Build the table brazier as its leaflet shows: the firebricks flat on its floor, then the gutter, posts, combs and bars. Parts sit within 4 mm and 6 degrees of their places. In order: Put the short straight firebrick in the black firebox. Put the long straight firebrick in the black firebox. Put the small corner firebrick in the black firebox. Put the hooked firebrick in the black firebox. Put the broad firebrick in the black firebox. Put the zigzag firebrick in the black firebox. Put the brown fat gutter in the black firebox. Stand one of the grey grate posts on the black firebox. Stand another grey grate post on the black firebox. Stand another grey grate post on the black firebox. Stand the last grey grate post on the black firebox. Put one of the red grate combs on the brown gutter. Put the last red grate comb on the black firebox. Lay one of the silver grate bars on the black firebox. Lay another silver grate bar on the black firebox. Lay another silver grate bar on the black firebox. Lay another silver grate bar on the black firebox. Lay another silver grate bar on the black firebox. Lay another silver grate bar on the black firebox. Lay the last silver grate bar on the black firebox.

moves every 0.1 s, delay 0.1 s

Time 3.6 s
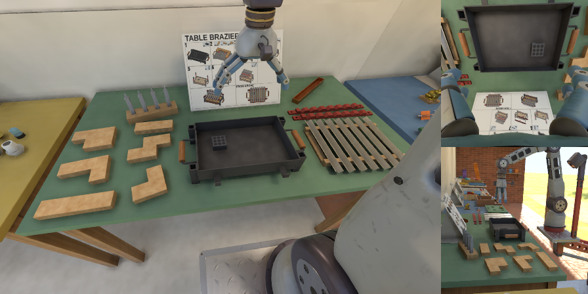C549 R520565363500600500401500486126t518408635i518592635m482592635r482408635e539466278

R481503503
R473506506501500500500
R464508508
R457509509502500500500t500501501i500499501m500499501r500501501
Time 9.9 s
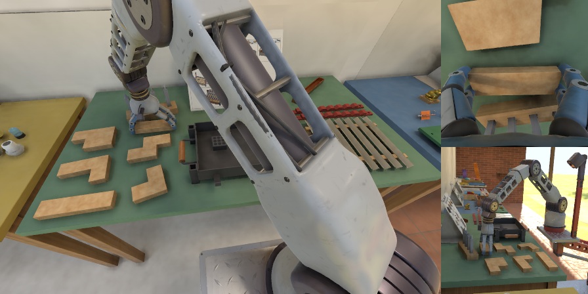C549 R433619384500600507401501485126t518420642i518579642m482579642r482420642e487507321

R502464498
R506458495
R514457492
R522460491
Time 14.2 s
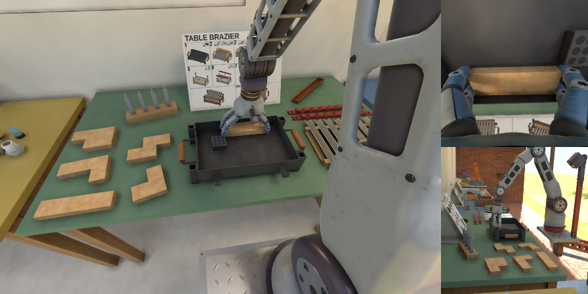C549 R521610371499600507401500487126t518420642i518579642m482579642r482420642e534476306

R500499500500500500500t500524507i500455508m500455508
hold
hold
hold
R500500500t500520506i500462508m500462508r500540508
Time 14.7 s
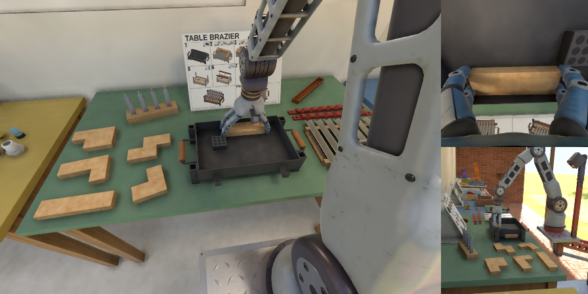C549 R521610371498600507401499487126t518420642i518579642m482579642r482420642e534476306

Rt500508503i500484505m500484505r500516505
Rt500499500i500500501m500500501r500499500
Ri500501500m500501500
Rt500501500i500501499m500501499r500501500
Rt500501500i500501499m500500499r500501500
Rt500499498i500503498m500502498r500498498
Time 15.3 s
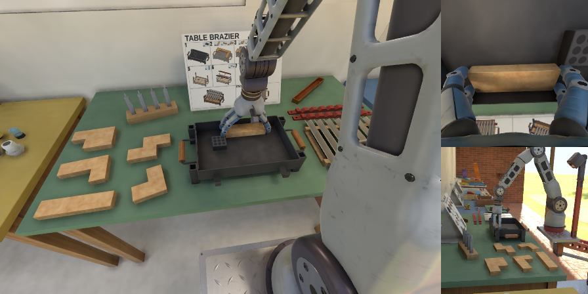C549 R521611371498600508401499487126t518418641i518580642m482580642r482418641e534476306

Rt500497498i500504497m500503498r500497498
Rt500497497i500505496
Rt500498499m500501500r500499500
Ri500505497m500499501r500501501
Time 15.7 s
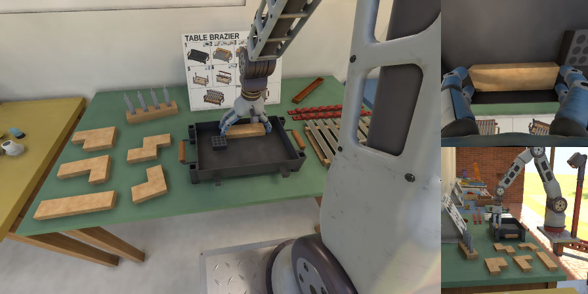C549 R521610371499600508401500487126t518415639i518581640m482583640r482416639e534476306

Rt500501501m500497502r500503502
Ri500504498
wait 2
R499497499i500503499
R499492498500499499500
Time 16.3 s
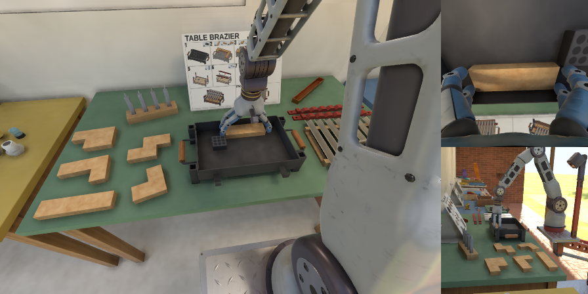C549 R521610371499600507401500487126t518416639i518584638m482581641r482418641e534476306

R499483498
R498476497499500499500t500498500i500506498m500504499r500497499
R494470493497502500500t500499501i500501501
R489468490496504500500t500502502i500498502m500502500r500499500
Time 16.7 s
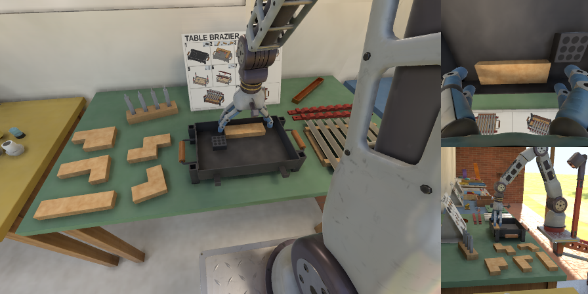C549 R520603370500600506401501487126t518414639i518590637m482583641r482417641e535474301

R488469489496504499500i500494505
R490475489496504499500t500504502i500495503m500494503r500505503
R494482492497503500500t500501501i500498501m500499501r500501501
R496489496t500499500i500496502m500499501
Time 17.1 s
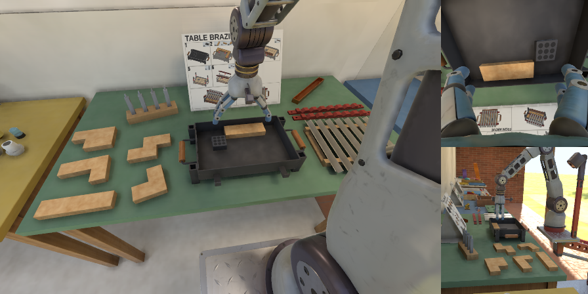C549 R516591365501600501400501493126t518418642i518584641m482581642r482418642e535471292

R498495498499500500500t500499500i500499501m500502499
hold
R500500500
hold
R500500500500501500500t500501500i500499500m500499500r500501500
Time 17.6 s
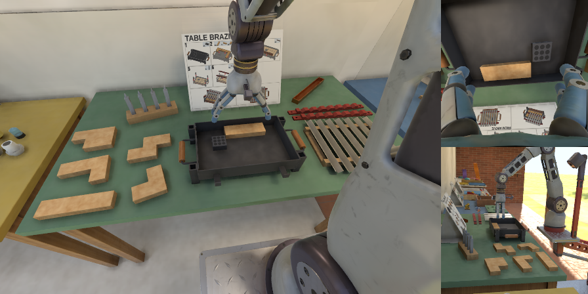C549 R515589364501600500400501494126t518417642i518583642m482583642r482417642e535470290

R496500498500502500500
R491500495500503500500t500503501i500497501m500497501r500502501
R482500491500506500500i500496502m500496502r500503502
R474500487500510500500t500509503i500486505m500487505r500513505
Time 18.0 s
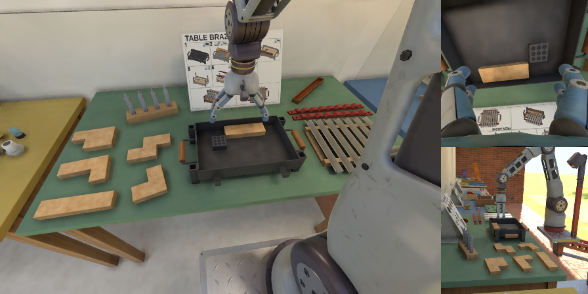C549 R513589363501600500400501497126t518419642i518581642m482581642r482419642e534470290

R464499484500514500500t500501501i500500501m500500501r500501501
R457499481500516500500t500502502i500500501m500500501r500501501
R454501479500516501500i500499501m500499501r500501501
R454502478500517501500t500504502m500495502r500507502
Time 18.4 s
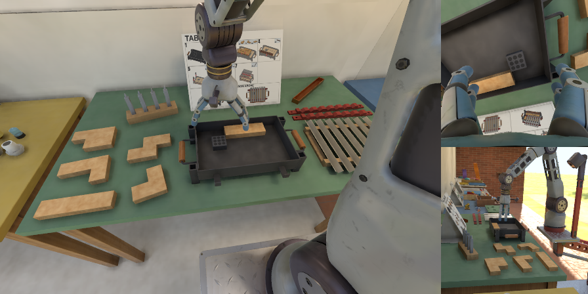C549 R497588355502600500402502518126t518423645i518577645m482577645r482423645e530469287

R454502478500517501500t500505502
R454500478500517501500t500507501i500496501m500496501r500503501
R454499479499517501500t500509500i500493500m500494500r500504500
R454499479499517501500t500509500i500493500m500493500r500505500
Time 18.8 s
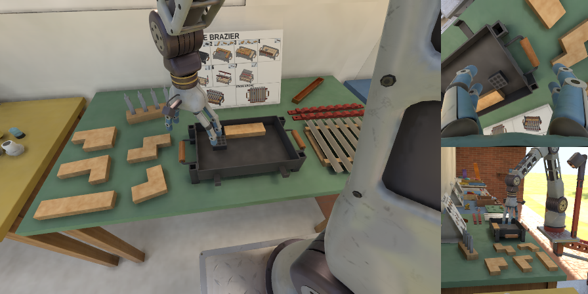C549 R477589346501600500409501542126t518430647i518572646m482571647r482429647e524470285

R453500479500517501500t500508500i500495500r500505500
R453501477500517501500t500502500i500494500m500495500r500505500
R453503478500517501500t500503500i500494500m500495500r500505500
R454503478500517501500t500505500i500494500m500494500r500506500
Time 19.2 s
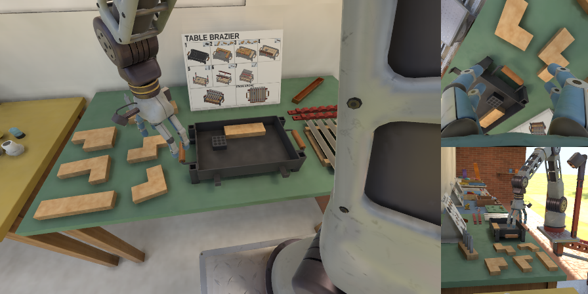C549 R458589337501600500422501563109t518438647i518563646m482564647r482437647e516472285

R453504477500517501500t500508500i500494500m500495500
R453505477499517501500t500508500i500494500m500494500r500505500
R454507478499517501500t500507500i500494500m500495500r500505500
R456509479500516501500t500505500i500494500m500494500r500506500
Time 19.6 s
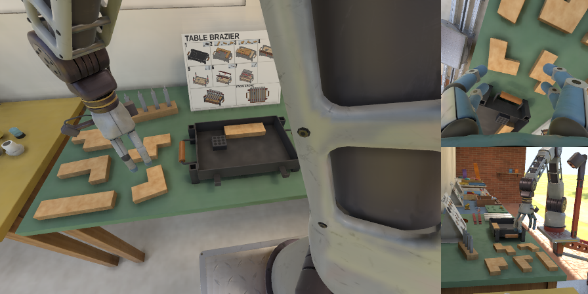C549 R438591327500600500441501580092t518447647i518556646m482557646r482443647e505475284

R457512478500515501500t500505500i500494500m500495500r500505500
R459515477500515501500t500505500i500494500m500495500r500505500
R461518476500514500500i500494500m500494500r500505500
R461520476500513500500t500499500i500494500m500494500r500505500
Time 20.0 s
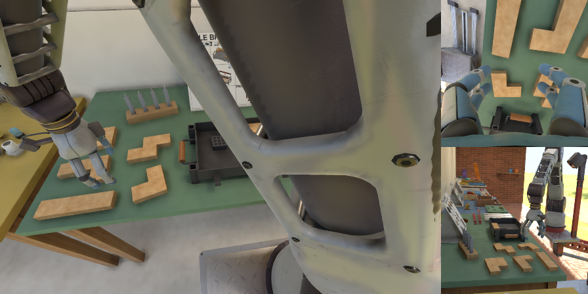C549 R420596318500600500460500592078t518454647i518548646m482551646r482449647e493481283

R461523477500512501500t500499500m500495500r500505500
R462523478500511501500t500501500i500497500m500495500r500505500
R467521481500509501500r500505500
R474516484500508501500t500503500
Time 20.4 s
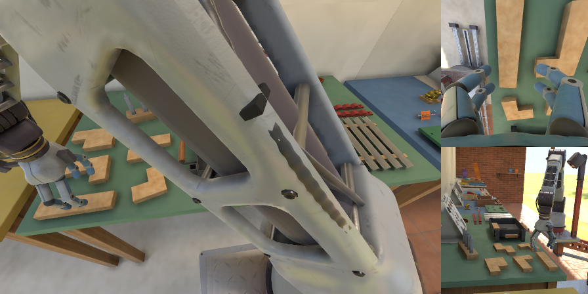C549 R404606308500600500477500597073t518454647i518544646m482544646r482455647e479490282

R482511489500506501500t500501500i500496500m500497500r500503500
R489507494t500507499i500487499m500487499r500512499
R495503497t500501500i500499500m500499500r500501500
Rt500501500i500504500m500503500r500497500
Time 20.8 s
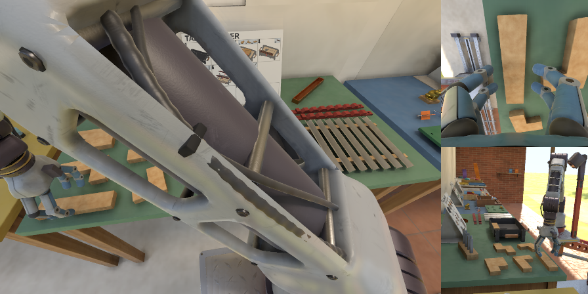C549 R397610304500600500483500599061t518459646i518536646m482536646r482463646e472495280

hold
R500500500500501500500
hold
hold
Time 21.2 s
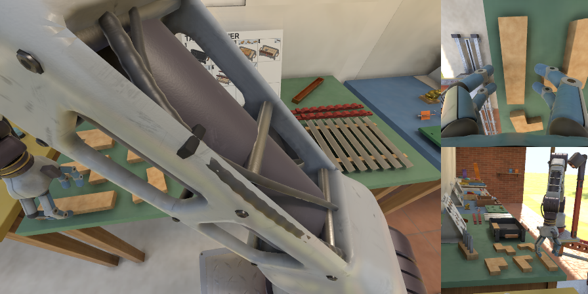C549 R397610304500600500484500599068t518458646i518542646m482542646r482458646e472495280

R501505500
R501510500
R502516501
R503519501499500500500
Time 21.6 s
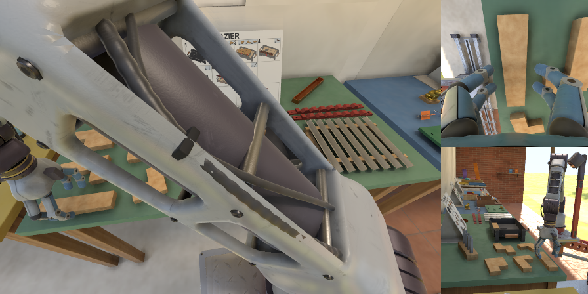C549 R397613304500600500484500599068t518458646i518542646m482542646r482458646e472496280

R503518500
R501512499
R500506499
hold
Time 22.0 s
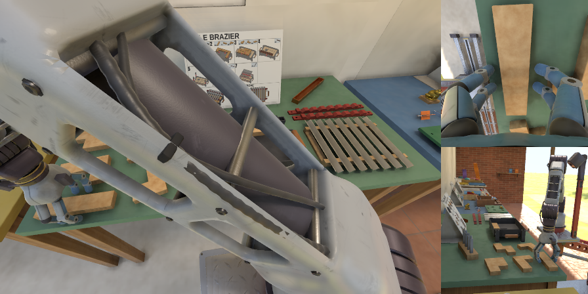C549 R398619304500600499484501599068t518458646i518542646m482542646r482458646e469499281

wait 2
Rt500504500i500496500m500496500r500504500
Rt500507500i500493500m500493500r500507500
Rt500510500i500490500m500490500r500510500
Rt500510500i500489500m500489500r500511500
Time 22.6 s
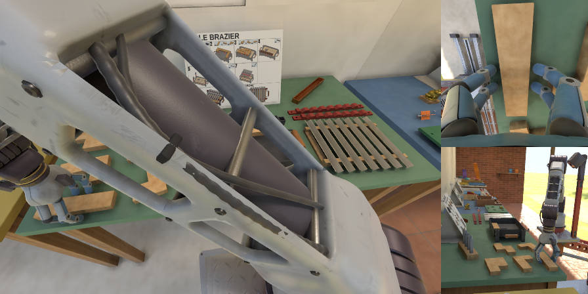C549 R398619303500600499484501599058t518463646i518538646m482537646r482462646e469499281

Rt500503500i500496500m500496500r500504500
Rt500511497i500483496m500483496r500517496
Rt500521493i500469490m500469489r500530489
Rt500529489i500460483m500459482r500539483
Rt500527490i500462484m500461484
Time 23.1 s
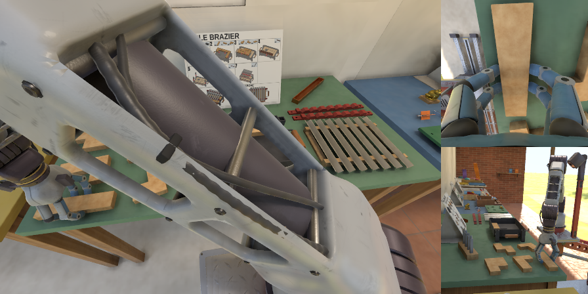C549 R398620304500600499484501599041t518471646i518529646m482529646r482472646e469499281

Rt500526491i500464485m500463485r500536485
Rt500524491i500465486m500465486r500534486
Rt500523492i500466487m500466487r500533487
Rt500522492i500467487m500467487r500532487
Ri500468488m500467488r500531488
Rm500468488
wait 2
R499495500t500524491i500466486m500465486r500533486
R499489501500499500500t500525491i500463485m500463485r500536485
R501480501500497500500t500527490i500462484m500461484r500537484
R504473502500494500500i500462483m500461483
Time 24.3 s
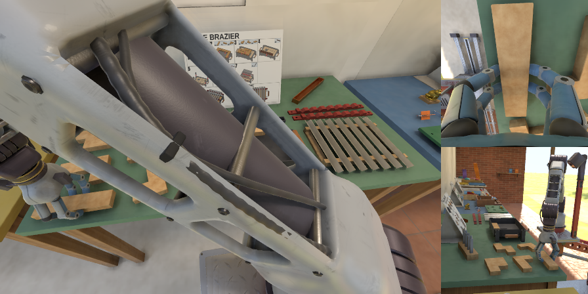C549 R398617304500600499483501599041t518472646i518529646m482529646r482472646e470498281

R507463503500489500500
R510460504500484500500r500538483
R511460504500482500500
R512465505500481500500
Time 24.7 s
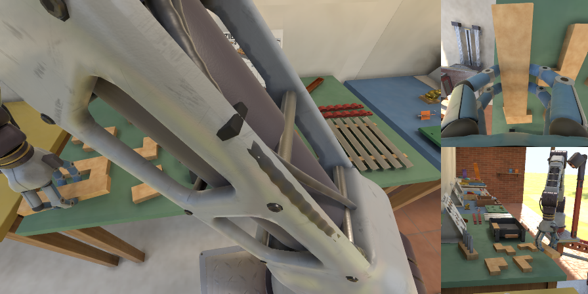C549 R401602305500600499465501594041t518472646i518529646m482529646r482472646e477491280

R515472506500481500500
R518480506500481500500
R520487506500482500500
R521490506500482500500
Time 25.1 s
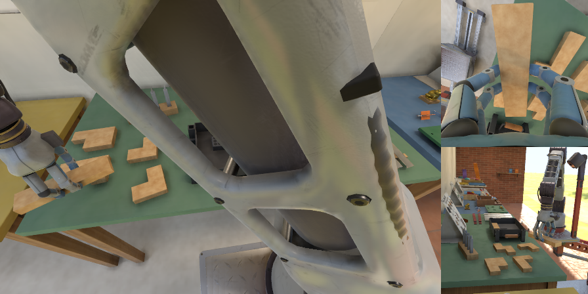C549 R408592307499600499441500581041t518472646i518529646m482529646r482472646e485485279

R521493506500481500500
R520494506500481500500
R520496506500482499500
R520497507500482500500
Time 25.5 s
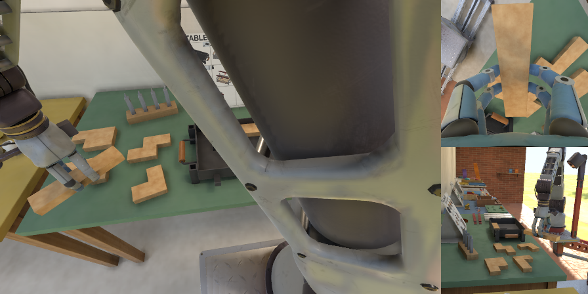C549 R416590310499600499421500561041t518472646i518529646m482529646r482472646e492480279

R521499507500481500500
R522499507501481500500
R522499507501481500500
R521499508500482500500
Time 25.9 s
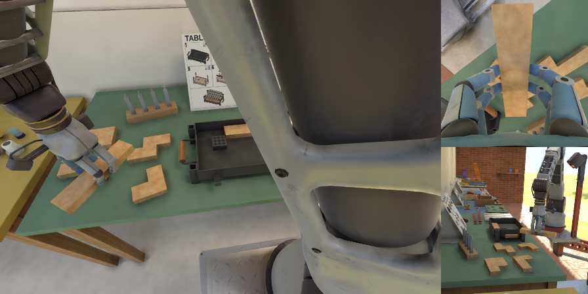C549 R425590313499600500407500537041t518472646i518529646m482529646r482472646e498477279

R522498508500482499500
R522498507500481499500
R522497506500481500500
R522499507500482500500
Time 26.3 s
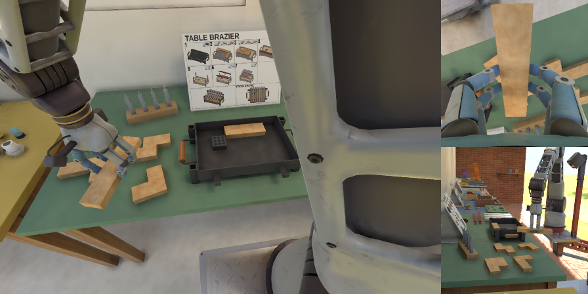C549 R435589316500600500401500510041t518472646i518529646m482529646r482472646e503475279

R522499506500482500500
R521500507500481500500
R520499507500481500500
R521499508500481500500
